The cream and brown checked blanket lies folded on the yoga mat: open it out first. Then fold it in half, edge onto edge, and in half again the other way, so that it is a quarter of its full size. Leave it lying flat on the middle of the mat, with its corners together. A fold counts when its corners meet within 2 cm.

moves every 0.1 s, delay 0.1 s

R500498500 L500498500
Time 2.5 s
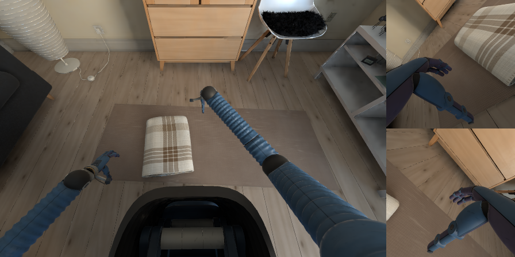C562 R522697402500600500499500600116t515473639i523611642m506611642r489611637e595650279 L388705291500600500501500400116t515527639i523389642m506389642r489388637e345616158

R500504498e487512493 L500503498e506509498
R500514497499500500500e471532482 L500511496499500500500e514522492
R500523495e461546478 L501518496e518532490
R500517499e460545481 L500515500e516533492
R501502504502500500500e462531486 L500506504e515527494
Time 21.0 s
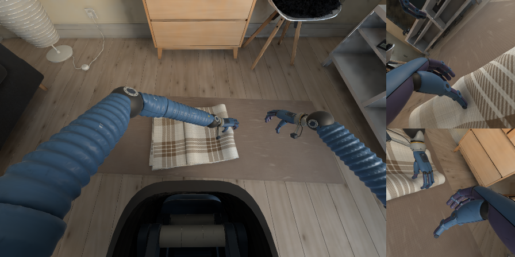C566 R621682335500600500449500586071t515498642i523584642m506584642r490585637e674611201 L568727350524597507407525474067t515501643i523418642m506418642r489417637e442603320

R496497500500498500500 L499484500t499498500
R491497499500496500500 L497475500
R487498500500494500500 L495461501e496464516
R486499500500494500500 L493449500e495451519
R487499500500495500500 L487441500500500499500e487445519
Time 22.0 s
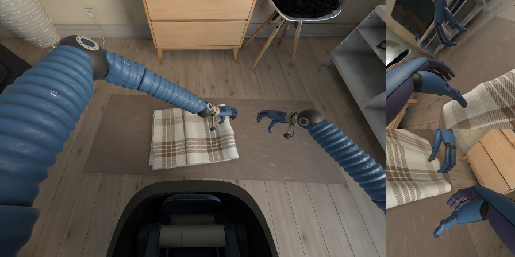C565 R608683335500600500437500578071t515498642i523584642m506584642r490585637e672616207 L552690349527596509408528473065t515498643i523418642m506418642r489417637e422567332

R445506505500487500500 L435493496501497495500
R441507505500486500500 L434495496501497495500e423521467
R440507503500487499500 L434494496502497496500
R439508501500488499500 L434494497502497496500
R439509500500488499500 L434495496501497495500
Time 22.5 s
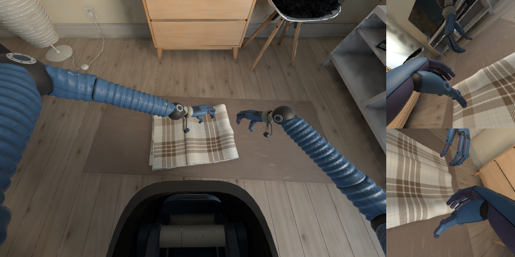C565 R580687338501600500421501561071t515498642i523584642m506584642r490585637e661629221 L519684348533593514412536468065t515498643i523418642m506418642r489417637e382572317

R439509499499489498500 L434495496501496495500
R441510497499490497500e463527526 L435495497502496496500
R443510495499491496500e462526523 L438495497502497496500
R445510493499492496500 L441496496502497496500
R447509493499492496500 L441496496502497496500
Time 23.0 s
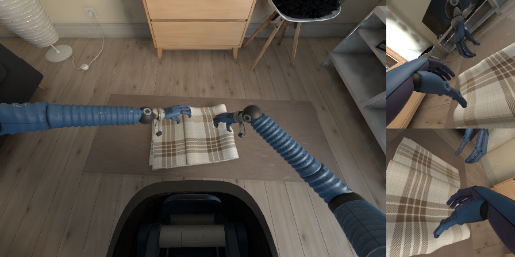C566 R548693337506600499410506544071t515498642i523584642m506584642r490585637e643643234 L486681346540590519418544464065t515498643i523418642m506418642r489417637e348584286

R447511492499493496500 L441496496502497496500e468524432
R444512491499493495500 L438496496501496496500e472514437
R441512491499492495500 L437496494501495496500e475506442
R441512491499492495500 L437497492502494497500e478501445
R442513491499493495500 L438499489501493497500e481498449
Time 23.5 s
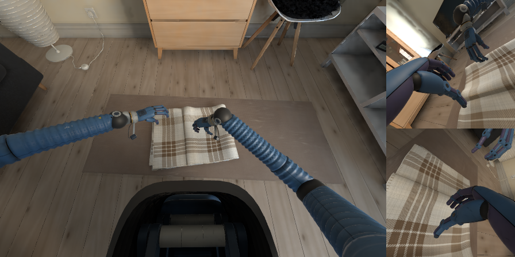C565 R519700333516599498406515531071t515498642i523584642m506584642r490585637e622652246 L454679344544586524424551460065t515498643i523418642m506418642r489417637e330591252

R442512491500493495500 L438500487500492498500e482490454
R441513490499493495500 L439501484500490499500e483483459
R440512491499492495500 L440501481500488500500e484478462
R440512490499492495500 L441504477499487500500e486476465
R442512491499493495500 L443506475498487501500e488475468
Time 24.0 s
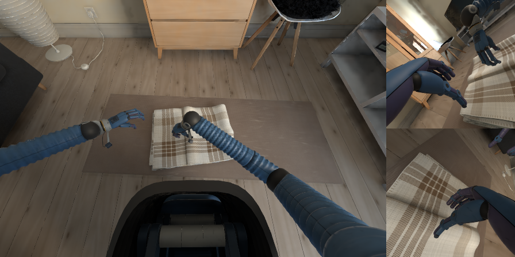C565 R488708328526597499405526517071t515498642i523584642m506584642r490585637e596658257 L421679337542585532433553448065t515498643i523418642m506418642r489417637e320583227

R443512491499493496500 L446505475498486502500e490474472
R446511491500493496500 L451506474498486502500e491472478
R449511491500493496500 L454506474498486503500e493473483
R448511492499493496500 L454507473497485503500e494473486
R444510491499493496500 L451507470497483503500
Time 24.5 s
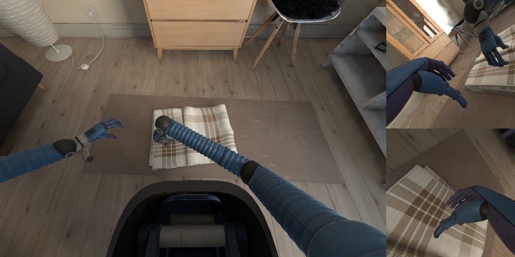C565 R459715323535594501406535504071t515498642i523584642m506584642r490585637e569658266 L392684324531587538447549431065t515498643i523418642m506418642r489417637e314567213

R447510490499493496500e450484523 L451508471497483503500
R455508493500494497500e462476533 L455507474497485503500
R468506496500496498500e472477528 L464504480498489503500
R479503497500498499500e479485517 L475502486499492502500
R490501498e488492508 L486501492499495501500
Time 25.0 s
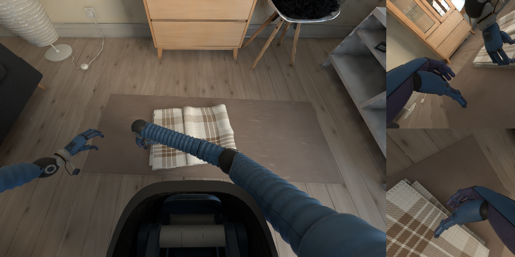C565 R434721319542591504410542493071t515498642i523584642m506584642r490585637e545649278 L367688310516590540466543416065t515498643i523418642m506418642r489417637e312551209

R496499499e495497502
Re498499500 L500497499
hold
hold
L501498500
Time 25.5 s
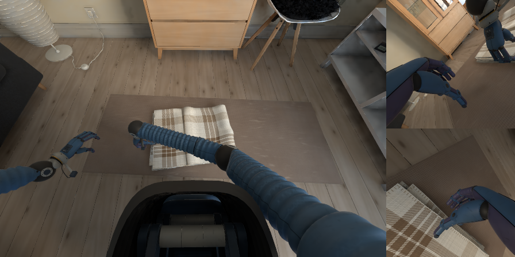C565 R431722319542590504410543492071t515498642i523584642m506584642r490585637e543647280 L363689308514591540470542414065t515498643i523418642m506418642r489417637e312550209

hold
R501498500
L502497500
hold
hold
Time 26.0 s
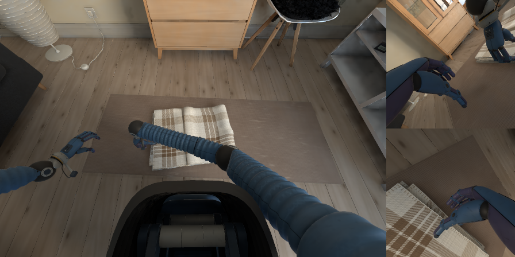C565 R432722319542591504410542492071t515498642i523584642m506584642r490585637e544647280 L364689308514591540469542415065t515498643i523418642m506418642r489417637e312550209

R501499500 L500498500
R501506500e498496506
R502514501500501500500e498493511
R502518503500502500500e497491512
R503519503500502500500e496491511
R503516501500502500500e497490511
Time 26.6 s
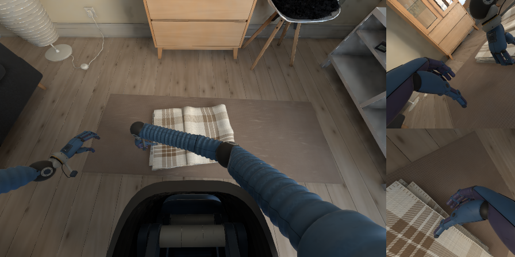C565 R432728320543590504410543493071t515498642i523584642m506584642r490585637e544644284 L364689308514591539469542414065t515498643i523418642m506418642r489417637e312549209

R503513501e498491511
R502506501e498494507
R501501500
hold
hold
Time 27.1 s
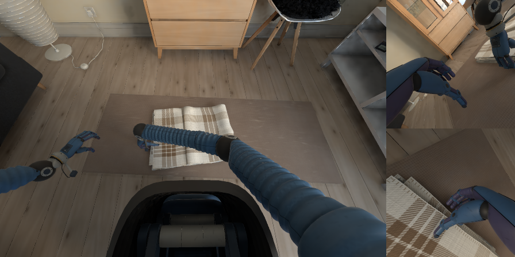C565 R433734320543590503410543495071t515498642i523584642m506584642r490585637e544641288 L364689308514591540469542415065t515498643i523418642m506418642r489417637e312549209

hold
hold
hold
R499498499
hold
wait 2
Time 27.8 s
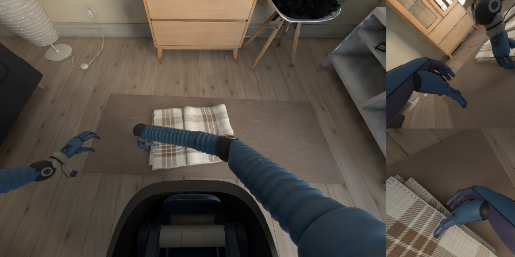C565 R433734320543590503410543495071t515498642i523584642m506584642r490585637e543641288 L364689308514591540469542414065t515498643i523418642m506418642r489417637e312549209

R502498500t500503501i500497500m500496500r500497500
R504498500t500505501i500495500m500495500r500495500
R506498500i500495500m500495500r500495500
R505498500t500504500i500495500m500495500r500495500
R505498501t500504500i500495500m500495500r500495500
R505498501t500504500i500495500m500495500r500495500
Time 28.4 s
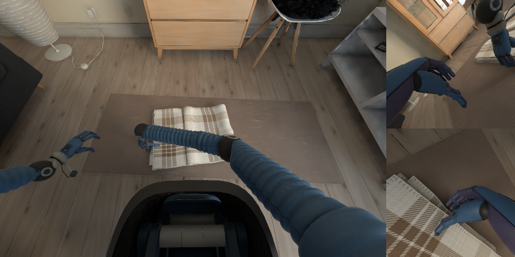C565 R435734320543590503410543495060t515503643i523578642m506579642r490580637e545641288 L364689308514591540469542414065t515498643i523418642m506418642r489417637e312549209

R506498500t500505501i500495500m500495500r500495500
R506498500t500505501i500495500m500495500r500495500
R505498500t500505500i500495500m500495500r500495500
R505498500i500495500m500495500r500495500
R505498500t500504500i500495500m500495500r500495500
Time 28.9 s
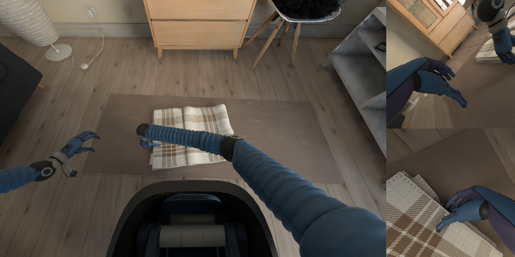C565 R438734320543590503410543495045t515511644i523571642m506571642r490571637e548641289 L364689308514591540469542414065t515498643i523418642m506418642r489417637e312549209

R505498500t499505500i500495500m500495500r500495500
Rt499505500i500495500m500495500r500495500
R502499500t500505500i500495500m500495500r500495500
Rt500505500i500495500m500495500r500495500
Rt500505500i500495500m500495500r500495500
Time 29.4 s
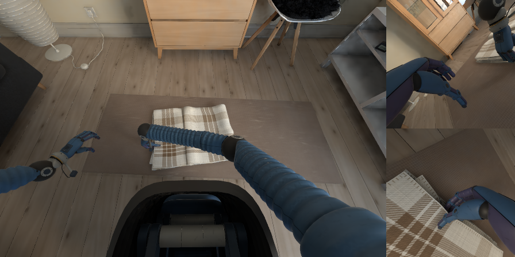C565 R439733320543590503410543495030t515519644i523564642m506563642r490564637e550642289 L364689308514591540469542415065t515498643i523418642m506418642r489417637e312549209

Rt500505500i500495500m500495500r500495500
Rt500505500i500495500m500495500r500495500
Rt500505500i500495500m500495500r500495500
Rt500505500i500494500m500495500r500495500
Rt500505500i500494500m500495500r499495500
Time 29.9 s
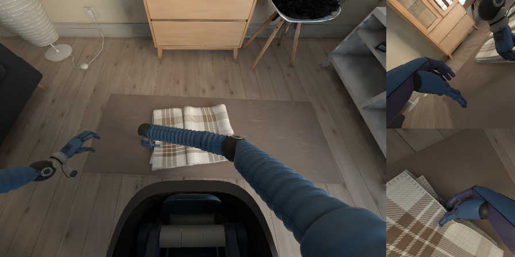C565 R439733320543590503410543495017t515524644i523557643m506556642r490556637e550642289 L364689308514591540469542414065t515498643i523418642m506418642r489417637e312549209

R501497500t500505500i500494500m500494500r499495500
R504489500t500501500i500494500m500494500r500495500
R508478500i500493499m500494499r500495500
R512466501i500492499m500493499r500495500
R514458500t501500500i499492499m500493499r500495500e522491512
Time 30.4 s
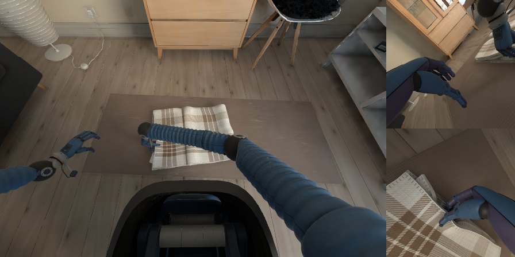C566 R441729320543590503410543495012t514523644i524550643m506550644r490549637e553641290 L364689308514591540469542415065t515498643i523418642m506418642r489417637e312549209

R516456500i499498499m500493499r500495500e522489513
R515459499t501509500i498494497m500496497e519490511
R511468499t501524499i496488493m499494495
R508477500t502537496i495481490m499491493
R504486500t503540495i494480489m499489493
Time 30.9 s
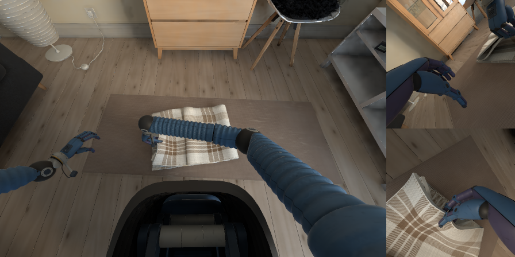C565 R448709320542591503410542495009t514523644i524547643m506546643r489543638e565637296 L363689308514591540469542414065t515498643i523418642m506418642r489417637e312550209

R501494500i494480489
Rt503539495i491484492m500487494
Ri491483492
Ri495479489
hold
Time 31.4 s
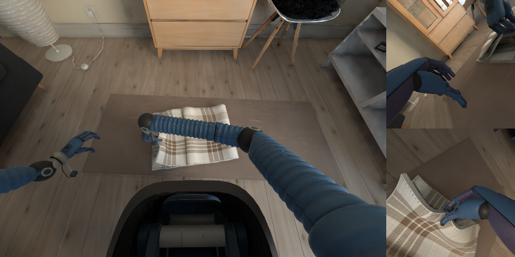C565 R449706320543590503410543495005t512527645i523546643m507548644r489543638e566636297 L364689308514591540469542414065t515498643i523418642m506418642r489417637e312550209

Rt504538494i492481490m497485492
Rt504538494
Ri493480489
hold
Rt506538494
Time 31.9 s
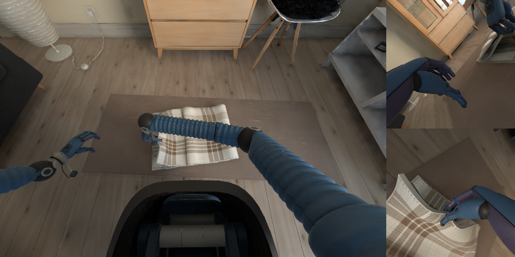C565 R449706320543590503410543495004t511527644i522545643m504547644r489543638e566636297 L364689308514591540469542415065t515498643i523418642m506418642r489417637e312550209

hold
hold
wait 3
R508490503
R517481506
R527472511
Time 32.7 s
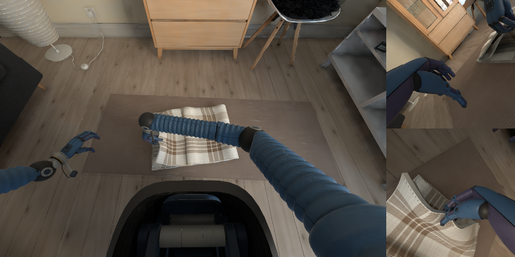C565 R452704321543590503410543495004t512527644i524544643m504547644r489543638e567636297 L364689308514591540470542415065t515498643i523418642m506418642r489417637e312550209

R535465513500499500500
R542458517
R545455517e540479513
R546453518499499499500
R547453519
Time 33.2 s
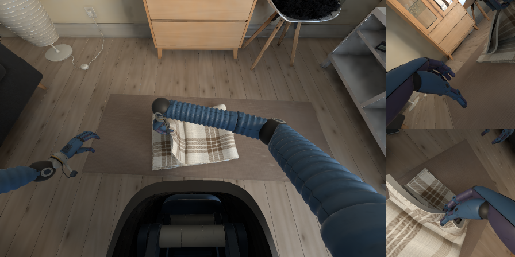C565 R472684329542591504410542494004t512527644i524544643m504547644r489543638e587628302 L363689308514591540470542414065t515498643i523418642m506418642r489417637e312549209

R548454518
R549455517500500500500
R551456516
R553459515500501500500e544476498
R556463513500503500500e545476494
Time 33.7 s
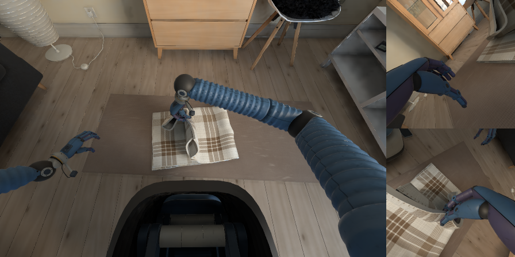C565 R498661338541591504409542493004t512527644i524544643m504547644r489544638e610616304 L363689308514591540469542415065t515498643i523418642m506418642r489417637e312550209

R558465512500503500500e546477489
R560468510499504500500e547479484
R561471508499505501500e548479481
R563474507500505501500e548479477
R563475507500505501500e547479473
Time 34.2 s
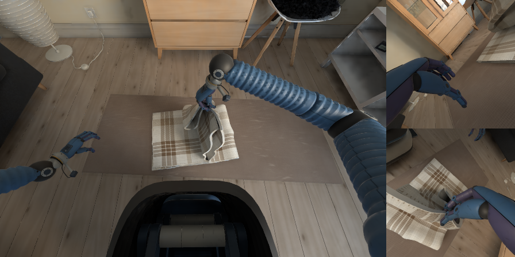C566 R530644344539592501408539499004t512527644i524544643m504547644r489544638e637603296 L363689308514591539469542414065t515498643i523418642m506418642r489417637e312550209

R564475507500506501500e544478471
R564477506500506501500e543477469
R565481505500506501500e541477467
R566484505500506501500
R567489505500507501500
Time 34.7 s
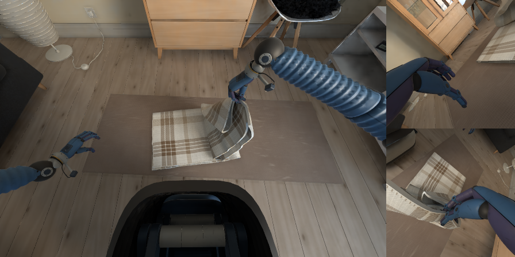C565 R564633347537593497407537509003t511528644i524544643m504548644r489544638e662591279 L363689308514591540469542415065t515498643i523418642m506418642r489417637e311550209

R563493504500506500500
R539497501500504500500
R514498500m501484491
hold
R500498500t506538494i493480489 L500498500
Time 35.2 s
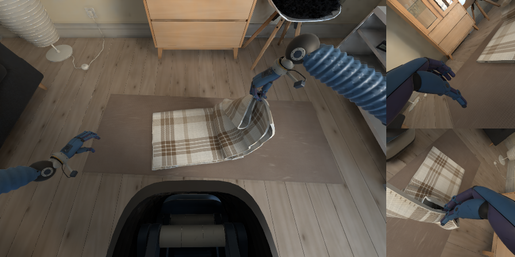C565 R585632348535594495408535516003t512528644i524544643m506548645r489544638e674583265 L363689308514591539469542414065t515498643i523418642m506418642r489417637e311550209

hold
R500498499m498483491
L501498499
hold
R515500500500501500500
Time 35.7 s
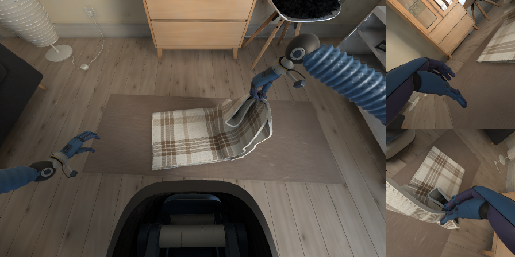C565 R585632348535593495408536516003t513528644i525544643m508548645r489544638e674583265 L363689308514591540470542414065t515498643i523418642m506418642r489417637e311550209

R542503501500504500500
R562508502500506500500e522482467 L500497500
R567513502500507500500e521481466
R564519500500506500500e517485469
R562524499500506499500e513488473
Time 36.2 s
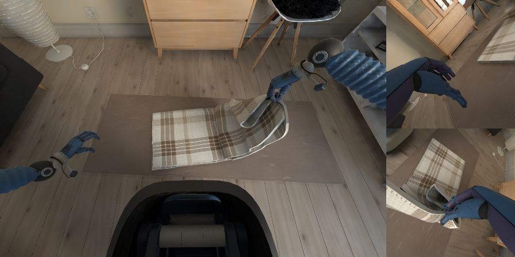C565 R610637349534594491410535524003t513528644i525543643m509548645r489544638e682576253 L362689308514591540470542414065t515498643i523418642m506418642r489417637e311550209

R562526499500506499500 L500498500
R561526500500506499500
R560528499500506499500 L500499499
R560528499500506499500r501493497
R560528499500506499500
